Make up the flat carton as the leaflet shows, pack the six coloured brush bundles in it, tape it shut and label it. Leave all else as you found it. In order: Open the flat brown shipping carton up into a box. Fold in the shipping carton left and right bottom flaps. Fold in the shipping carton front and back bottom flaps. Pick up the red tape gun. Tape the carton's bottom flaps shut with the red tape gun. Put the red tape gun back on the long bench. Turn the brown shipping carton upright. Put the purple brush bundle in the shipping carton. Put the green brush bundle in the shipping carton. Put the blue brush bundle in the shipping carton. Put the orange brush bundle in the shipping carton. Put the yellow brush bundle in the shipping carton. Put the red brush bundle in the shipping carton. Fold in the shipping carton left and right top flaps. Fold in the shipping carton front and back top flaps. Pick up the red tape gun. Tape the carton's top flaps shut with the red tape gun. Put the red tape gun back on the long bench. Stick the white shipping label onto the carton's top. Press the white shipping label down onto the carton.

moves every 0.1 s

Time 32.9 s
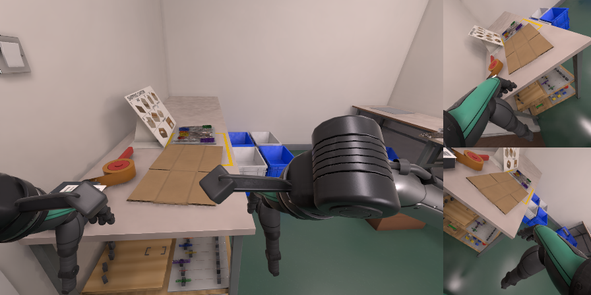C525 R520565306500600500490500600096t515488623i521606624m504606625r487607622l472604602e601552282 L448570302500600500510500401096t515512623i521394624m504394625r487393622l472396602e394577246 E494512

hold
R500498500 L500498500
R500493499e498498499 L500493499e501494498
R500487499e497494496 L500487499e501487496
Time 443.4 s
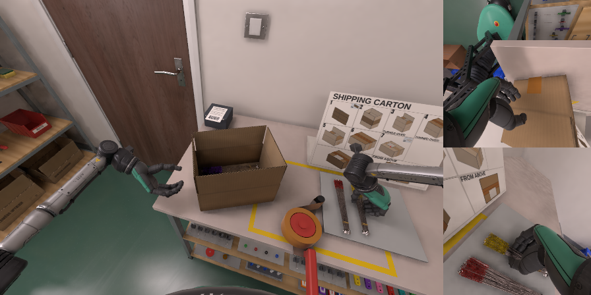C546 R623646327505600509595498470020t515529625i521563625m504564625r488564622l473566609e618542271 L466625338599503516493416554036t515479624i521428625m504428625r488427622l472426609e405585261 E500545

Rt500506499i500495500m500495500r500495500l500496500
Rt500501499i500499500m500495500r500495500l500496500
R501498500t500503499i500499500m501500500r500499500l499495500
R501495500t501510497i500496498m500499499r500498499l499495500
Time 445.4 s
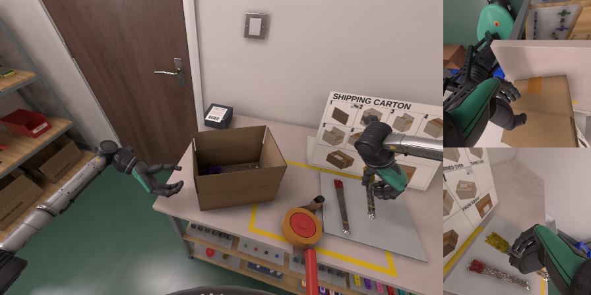C546 R616619328503599511593501464014t516532624i521561626m504561625r488559622l472557609e623535263 L466625338599503516493416554036t515479624i521428625m504428625r488427622l472426609e405585261 E500545

R478471505502507503500
R475470506504511504500
R469469508505513504500
R464468509505514504500
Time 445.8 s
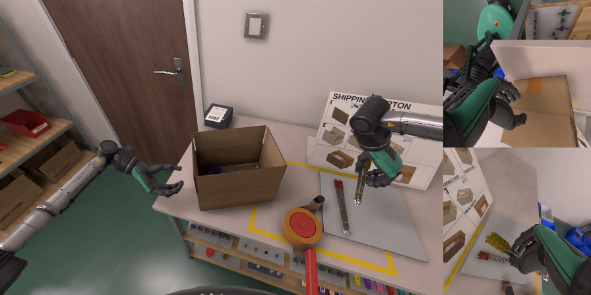C546 R605606331500599517586508450014t516532624i521561626m504561625r488559622l472557609e622532266 L466625338599503516493416554036t515479624i521428625m504428625r488427622l472426609e405585261 E500545

R460469511504514505500t499517495r500498499
R459471513504514505500
R459475513505514505500e485491523
R458480512505513504500
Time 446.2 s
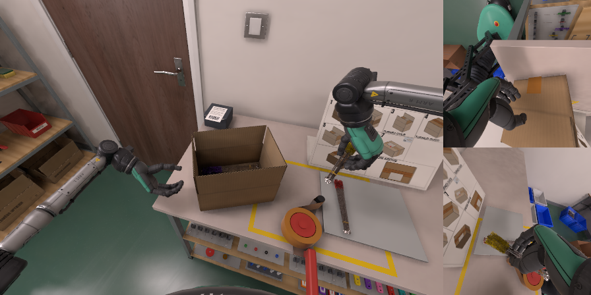C546 R588594336498597524573518434014t515531624i521561625m504561625r488559622l472557609e617529274 L466624338599503516493416554036t515479624i521428625m504428625r488427622l472426609e405585261 E500545

R457484511504513504500
R456486510504513505500
R455488511505513505500
R453489512505513505500
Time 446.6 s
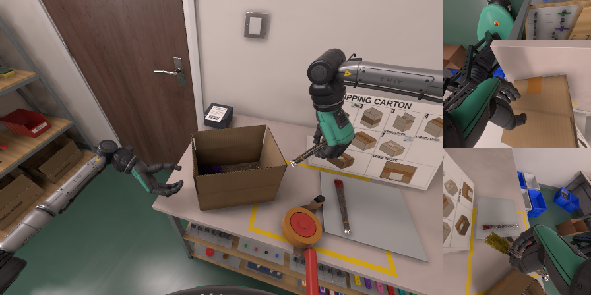C546 R569589341497595530559526423014t515531624i521561625m504561625r488559621l472557609e609527283 L466624338599503517493416554036t515479624i521428625m504428625r488427622l472426609e405585261 E500545

R453490512505513505500
R454492510505513505500e476496520
R456494510505513505500
R457495511505513504500
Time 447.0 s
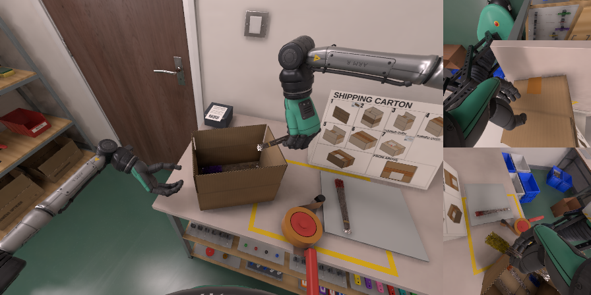C546 R550585346498593537541535416014t515531624i521561625m504561625r488559621l472557609e599525292 L466624338599503517493416554036t515479624i521428625m504428625r488427622l472426609e405585260 E500545

R459497510504510504500
R461500509503508503500
R464502509503506503500
R464503509503505502500
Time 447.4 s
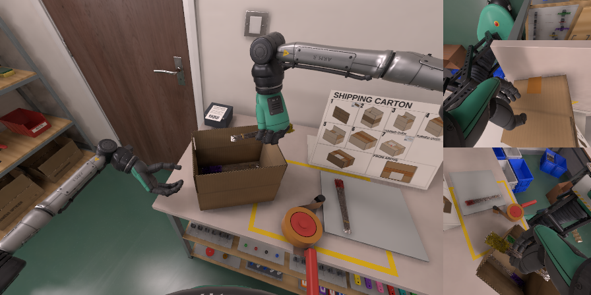C546 R534585350498591541529540413014t515531624i521561625m504561625r488559621l472557609e588526298 L466624338599503517493416554036t515479624i521428625m504428625r488427622l472426609e405585260 E500545

R465504509502505502500
R467505509502505502500
R468507509502505502500
R471508507502505502500
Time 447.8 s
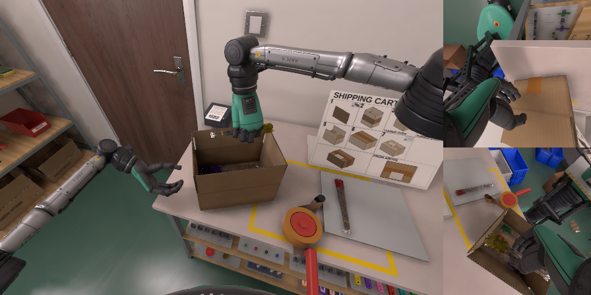C546 R520588354500590543522542412014t515531624i521561625m504561625r488559621l472557609e576528303 L466624338599503517493416554036t515479624i521428625m504428625r488427622l472426609e405585260 E500545

R482505504
hold
hold
hold
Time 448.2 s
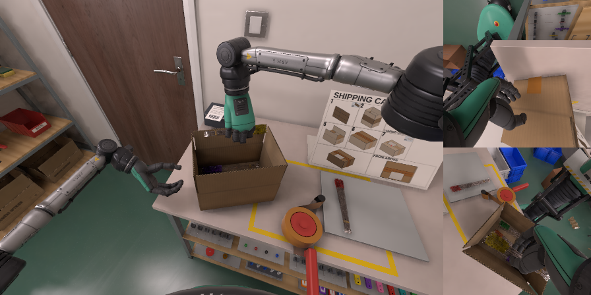C546 R517589355500590544520543412014t515531624i521561625m504561625r488559621l472557609e572529304 L466624338599503516493416554036t515479624i521428625m504428625r488427622l472426609e405585260 E500545

hold
R499513501501500500500
R499527501
R500536501501500500500
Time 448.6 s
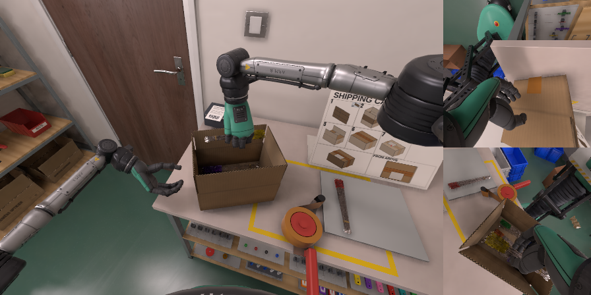C546 R517596355500589545520544412014t515531624i521561625m504561625r488559621l472557609e572531304 L466624338599503516493416554036t515479624i521428625m504428625r488427622l472426609e405585260 E500545

R501535501501500501500
R502537500
R501538500501500500500
R499540501
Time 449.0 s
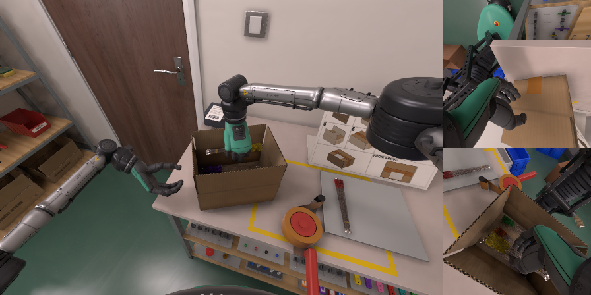C546 R517612355500589546520545413014t515531624i521561625m504561625r488559621l472557609e571538304 L466624338599503516494416554036t515479624i521428625m504428625r488427622l472426609e405585260 E500545

R498540501
R499539500
R500538500
R500536501
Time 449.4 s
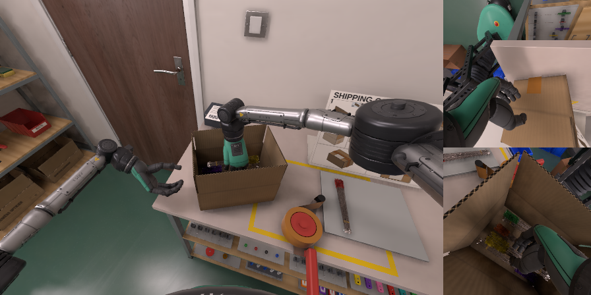C546 R517628356500589546520545413014t515532624i521561625m504561625r488559621l472557609e566547303 L466624338599503517493416554036t515479624i521428625m504428625r488427622l472426609e405585260 E500545

R500532502
R500527501
R500522500
R499517499
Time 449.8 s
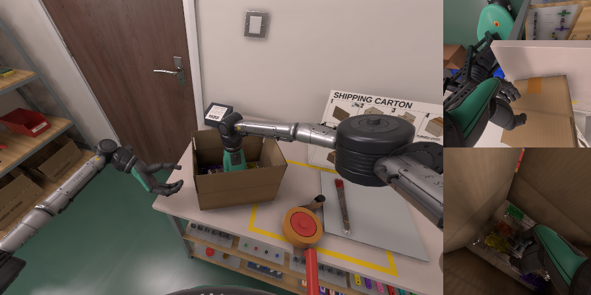C546 R517639356500589546520545413014t515532624i521561625m504561625r488559621l472557609e562553302 L466624338599503516493416554036t515479624i521428625m504428625r488427622l472426609e405585260 E500545

R500512500
R500507500
R500504500
hold
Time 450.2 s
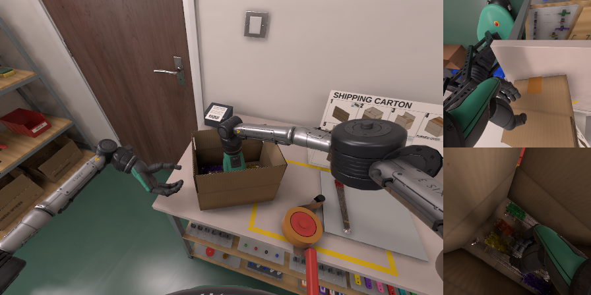C546 R517642356500589546520545413014t515531625i521561625m504560624r488559621l472557609e560555302 L466624338599503516493416554036t515479624i521428625m504428625r488427622l472426609e405585261 E500545

R500503500
Rt499517494m501498499r500499500
hold
Rt499513496i500492497
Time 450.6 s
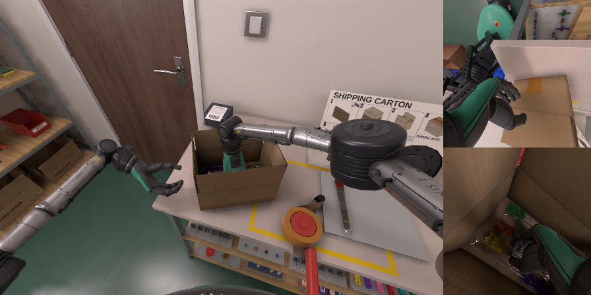C546 R516642356499589546520545413014t515531624i521561625m504560624r488559622l472557609e560555302 L466624338599503516493416554036t515479624i521428625m504428625r488427622l472426609e405585261 E500545

Rt500505499i500497499m500499500r500499500
Rt501500500i500501500m499501500r500500499l500501500
Rt500499500i500502500m499502500r500501500l500502500
Rt500499500i500503500m499503500r500503500l500503500
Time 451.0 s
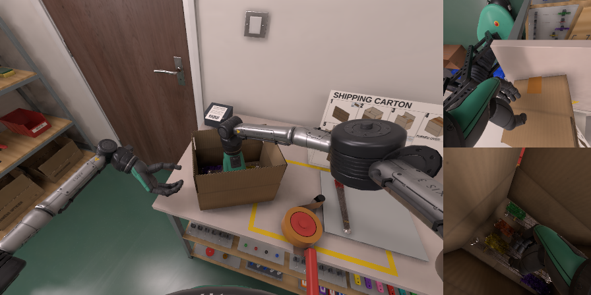C546 R516642356499589546520545413017t515528625i521562625m504559623r488559621l472559609e560555302 L466624338599503516493416554036t515479624i521428625m504428625r488427622l472426609e405585261 E500545

Rt499499500i500503500m500505501r500504500l500503500
Rt499497499i500505500m500508501r500507500l500506500
Rm500510502r500506500l500509500
Rm500512503
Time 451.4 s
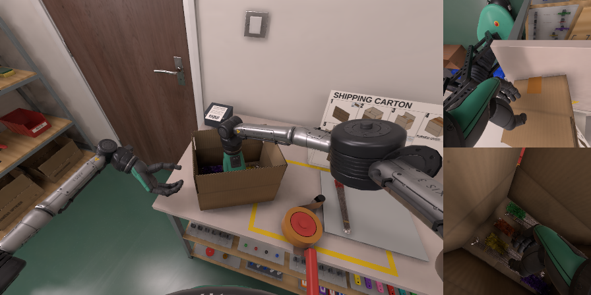C546 R516642357499589546520545413023t515525624i521567625m504561623r488566621l472567609e560555302 L466624338599503516493416554036t515479624i521428625m504428625r488427622l472426609e405585261 E500545

Rt500501500m500513504
Rm500513504r500502501
Rm500514504r500502501
Rm500514504
Rm500514503r500501500
Rm499514503
Rm499515503
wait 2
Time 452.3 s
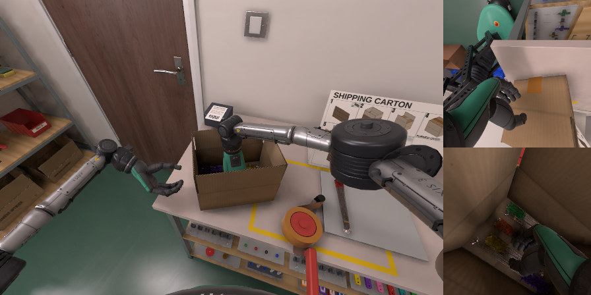C546 R516641357499589546520545413025t515527624i521567625m504566624r488568622l472569609e560555302 L466624338599503516493416554036t515479624i521428625m504428625r488427622l472426609e405585261 E500545

R501500499m499514503
R501495498m499514504
R500488498
R499482499
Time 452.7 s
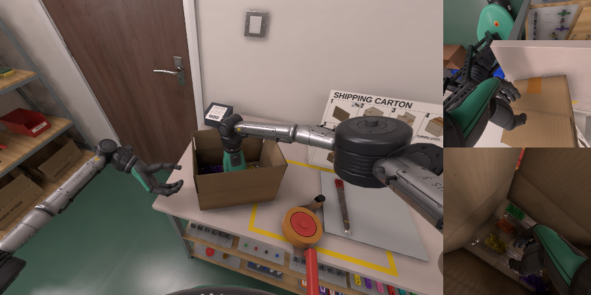C546 R516639356499589546520545413031t515527624i521567625m503578628r488568622l472569609e562553302 L466624338599503516493416554036t515479624i521428625m504428625r488427622l472426609e405585260 E500545

R499474500m500495499
R500468499m501489497
R500461499m501489497
R501457499e512475503
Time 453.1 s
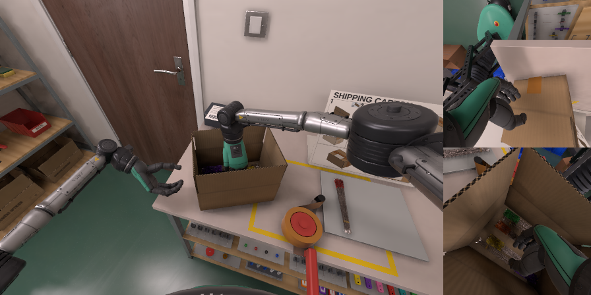C546 R516626356499589546520546413027t515527624i521567625m504570626r488568622l472569609e566547303 L466624338599503516493416554036t515479624i521428625m504428625r488427622l472426609e405585260 E500545

R500455498
R500454498m500499500
R499451498
R499448499
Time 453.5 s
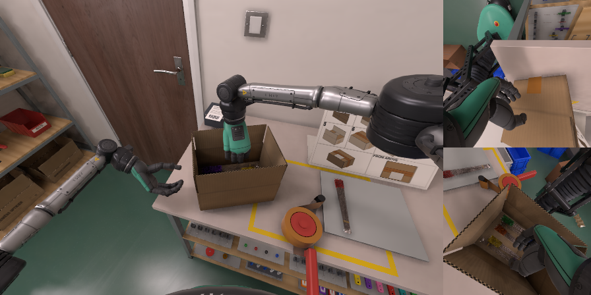C546 R516607355499589546520546413026t515527624i521567625m504568625r488568622l472569609e571536304 L466624338599503516493416554036t515479624i521428625m504428625r488427622l472426609e405585260 E500545

R501453499499499500500
R503463499499498499500
R503480499
hold
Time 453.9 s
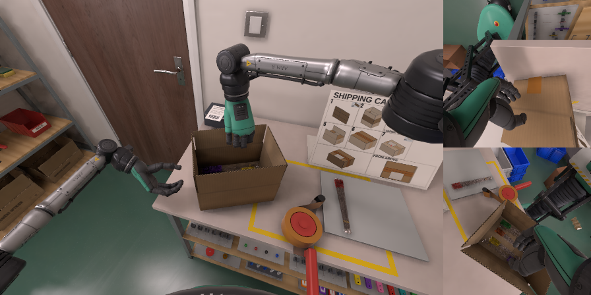C546 R517591355499589546522545413026t515527624i521567625m504568625r488568622l472569609e573530303 L466624338599503516493416554036t515479624i521428625m504428625r488427622l472426609e405585261 E500545

R500500500
hold
R504499500499499500500t500497500i500503500m500503500r500503500l500504500
R522494498498495499500t500492500i500508500m500508500r500508500l500508500
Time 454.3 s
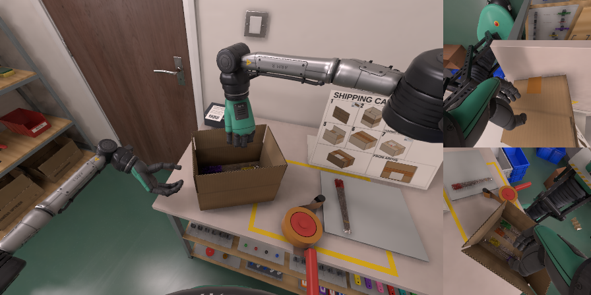C546 R517591354499589545522544413026t515526624i521568625m504568625r488569622l472570609e573529303 L466624338599503516493416554036t515479624i521428625m504428625r488427622l472426609e405585260 E500545

R542490496497490497500m500507500r500507500
R553491496495487495500l500505500
R553496497494486495500
R548501497494485495500
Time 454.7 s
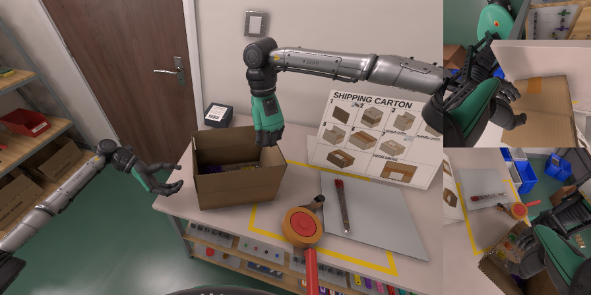C546 R536588353497592539539538416041t515519624i521575625m504575625r488576622l472578609e585527299 L465624338599503516493416554036t515479624i521428625m504428625r488427622l472426609e405585261 E500545

R544504496494485495500
R541505496494485494500
R541507496495485494500
R540508496495485494500
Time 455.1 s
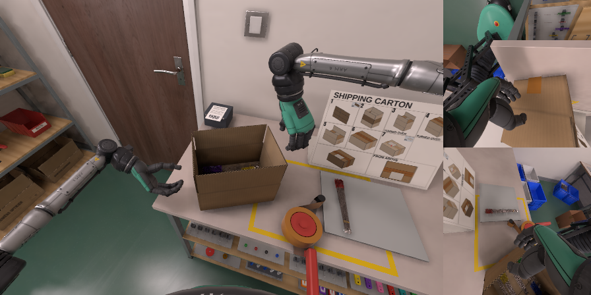C546 R554591351495595531559528424041t515519624i521575625m504575625r488576622l472578609e595527295 L466624338599503516493416554036t515479624i521428625m504428625r488427622l472426609e405585260 E500545

R540509496494485494500
R539510496494485495500e516499489
R541512496495486495500
R544517495495487495500
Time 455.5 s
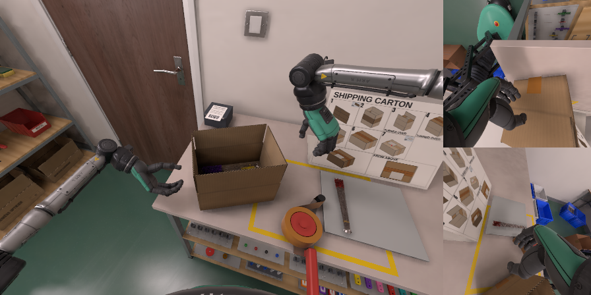C546 R571595349497597523576517437041t515519624i521575625m504575625r488576622l472578609e602527290 L466623338599503516493416554036t515479624i521428625m504428625r488427622l472426609e405585260 E500545

R546521495496488495500
R546525495496488495500
R545526496496488496500
R543527496496488496500e512505488
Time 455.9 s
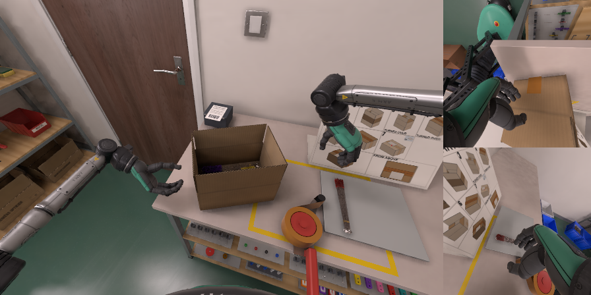C546 R590605347499599516587509451041t515519624i521575625m504575625r488576622l472578609e609530283 L466623338599503516493416554036t515479624i521428625m504428625r488427622l472426609e405585260 E500545

R540528496496488496500
R533528496496489496500
R526528496496490496500
R520526497498493497500
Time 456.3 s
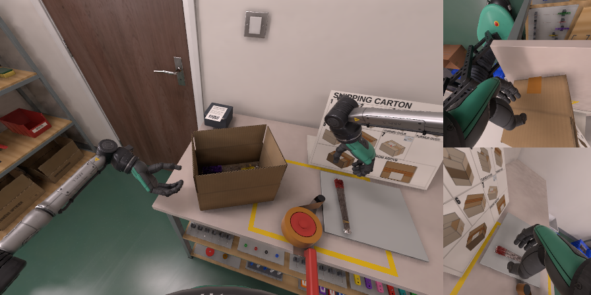C546 R605617346502599510594501466041t515519624i521575625m504575625r488576622l472578609e612533280 L466624338599503516493416554036t515479624i521428625m504428625r488427622l472426609e405585261 E500545

R517525498499496498500
R515526499
R512526499500499499500
R509525499500498499500
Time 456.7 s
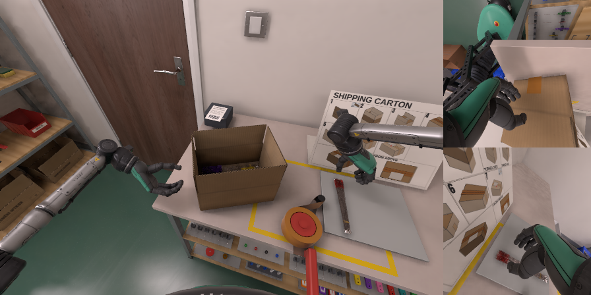C546 R611628345504600509595499469041t515519624i521575625m504575625r488576622l472578609e611537281 L466624338599503516493416554036t515479624i521428625m504428625r488427622l472426609e405585260 E500545

R506523498
R503515498500499500500
hold
R500500500
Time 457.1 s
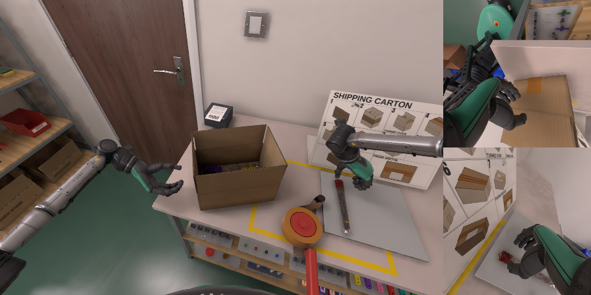C546 R613635344504600508596498471041t515519624i521575625m504575625r488576622l472578609e610540281 L466624338599503516493416554036t515479624i521428625m504428625r488427622l472426609e405585260 E500545

hold
R500501500
R500508501
R499516502
R499518501
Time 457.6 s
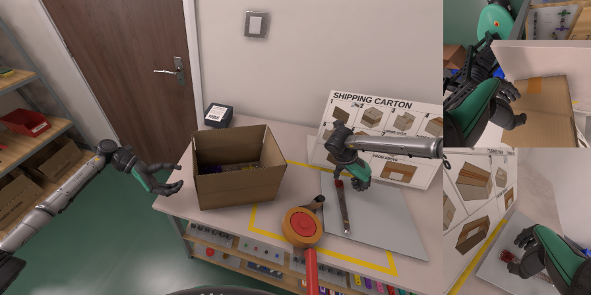C546 R613638345504600508596498471041t515519624i521575625m504575625r488576622l472578609e609542283 L466624338599503516493416554036t515479624i521428625m504428625r488427622l472426609e405585261 E500545

R500516500
R501512500
R500510499
R500507499
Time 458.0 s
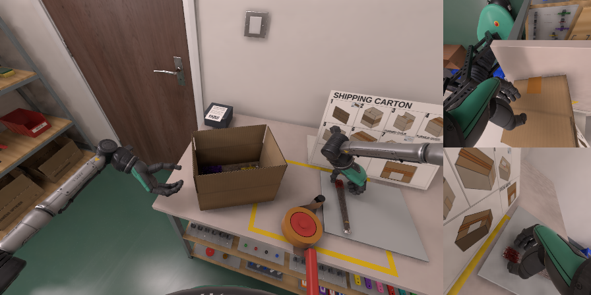C546 R613644345504600508596498471041t515519624i521575625m504575625r488576622l472578609e607545284 L466624338599503516493416554036t515479624i521428625m504428625r488427622l472426609e405585260 E500545

R500506499
hold
hold
Rt500504500i500498500m500498500r500497500l500496500
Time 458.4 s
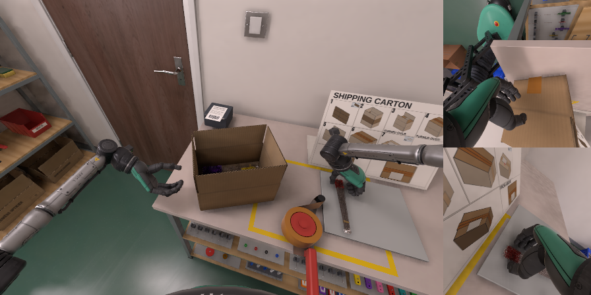C546 R613645345504600508596498471041t515519624i521575625m504575625r488576622l472578609e607546284 L466624338599503516493416554036t515479624i521428625m504428625r488427622l472426609e405585261 E500545

Rt500506500i500496500m500495500r500495500l500494500
Rr500495500l500494500
Rt500505500i500496500m500496500r500495500l500494500
Rt500505500i500496500m500496500r500495500l500495500
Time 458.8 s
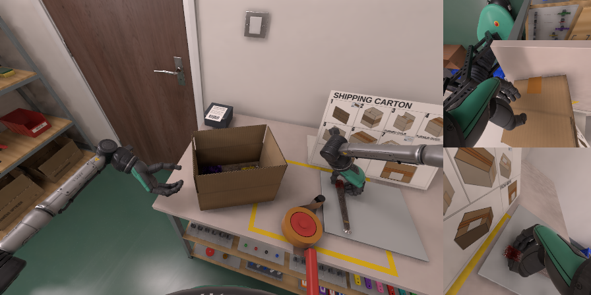C546 R613645345504600509596498471031t515524624i521570625m504570625r488569622l472570609e607546284 L466624338599503516493416554036t515479624i521428625m504428625r488427622l472426609e405585261 E500545

Ri500496500m500496500r500495500l500495500
Rt500505500i500496500m500496500r500495500l500495500
R501501500t500506499i500496500m500496500r500495500l500495500
R501498500t500503499i500496500m500496500r500495500l500495500
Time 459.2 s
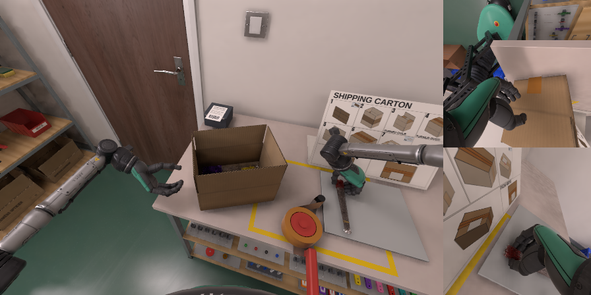C546 R613645345504600509596499471025t515526625i521566625m504566625r488564622l472564609e607546284 L466624338599503516493416554036t515479624i521428625m504428625r488427622l472426609e405585261 E500545

R501495500i500501500m500501500r500499500l500499500
R500491500t501509498i500498499m500499499r500498499
R500489500t501516496i500495498m500498499
R499487500t502519495i500491497m500495498r500497499
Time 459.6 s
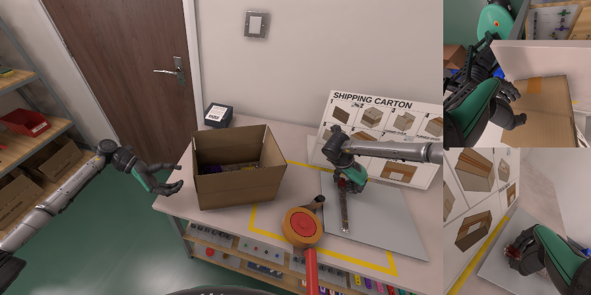C546 R613641345504600508596498471022t515529624i521567625m504567625r487562621l472563609e608544283 L466624338599503516493416554036t515479624i521428625m504428625r488427622l472426609e405585260 E500545

R500485501t501517495
R500482501i500494499m500497499l500499500e504489498
R500482500t500503499m500498500r500499500
R500488500t499490505i500504503m500499502r500496501l500495500
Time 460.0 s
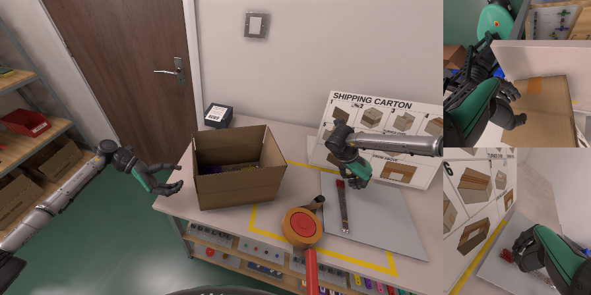C546 R613635345504600509596498471000t516544619i521558623m504561624r487560621l472563609e610540282 L466624338599503516493416554036t515479624i521428625m504428625r488427622l472426609e405585261 E500545

R500496500t499491505i500502502m500498502
Rt499493504i500500502m500497501r500495500l500495500
Rt500501501i500496500m500495500r500494500l500495500
Rt500504500i500495500m500495500r500494500l500495500
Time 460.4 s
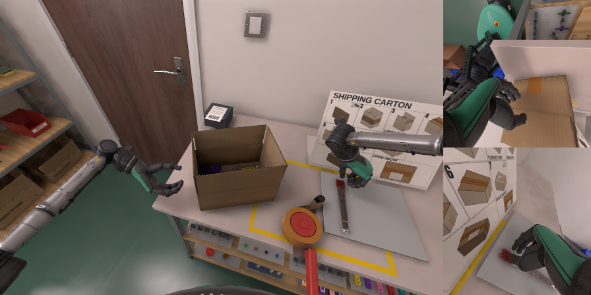C546 R613634345504600508596498471006t515537624i521558625m504557625r487554622l472556609e610540282 L466624338599503516493416554036t515479624i521428625m504428625r488427622l472426609e405585261 E500545

Rt500505500i500495500m500495500r500496500l500496500
R500500498t500496500i500502500m500503500r500508499l500504500
R497502490500501500500t500489500i500509500m500510500r500511500l500513500
R495504481t500484500i500515500m500514500r500516500l500515500
